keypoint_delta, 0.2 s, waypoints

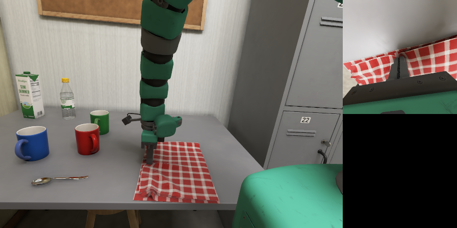R -48 342 530, 0 100 1, 0 -1 100, 3. Camera 362, 2 31 95, 100 -8 0

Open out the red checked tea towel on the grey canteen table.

R500471505501500506501500497
